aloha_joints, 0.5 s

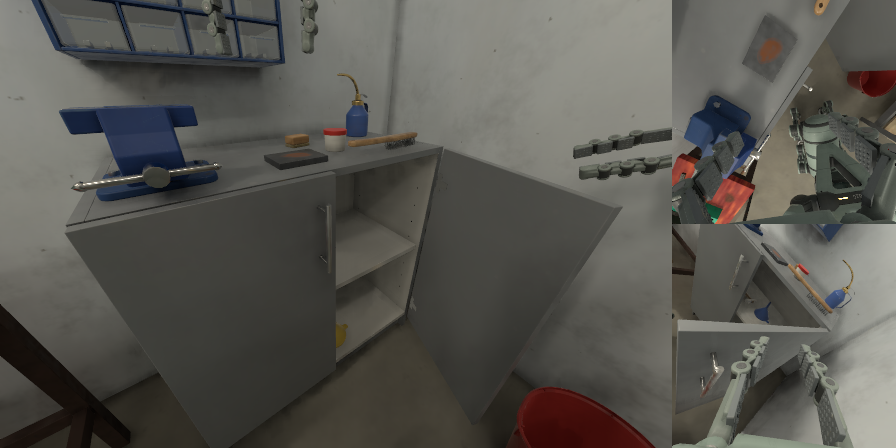R joints 123 64 -122 63 -12 74 -105, 651 -362 387, 37 85 -38, 89 -20 42, 46. L joints 143 21 -118 54 133 -115 30, 556 190 542, 0 0 -100, 0 -100 0, 116. Torso joints 62. Camera 157 15 498, 85 15 -50, 17 -99 0
[2.497, 0.373, -2.059, 0.936, 2.315, -2.005, 0.517, 1.00, 2.143, 1.122, -2.137, 1.102, -0.204, 1.297, -1.840, 0.40, 0.062]

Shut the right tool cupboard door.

[2.497, 0.371, -2.059, 0.930, 2.316, -2.009, 0.514, 1.00, 2.020, 0.981, -2.170, 0.884, -0.469, 1.686, -1.761, 0.40, 0.061]
